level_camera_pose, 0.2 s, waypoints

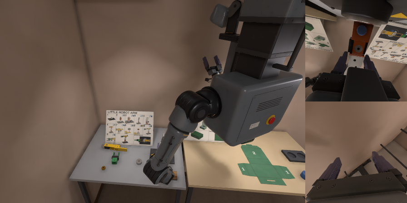R 422 282 1127, -27 -73 63, -92 0 -40, 94. L 83 891 864, 8 -1 100, -100 0 8, 52. Base. Camera 1017, 0 50 87, 100 -1 0
R605570532473427563408500460094 L521723466508499600400500508052 B500500500

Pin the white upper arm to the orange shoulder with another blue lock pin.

L521723461508500600400500508052
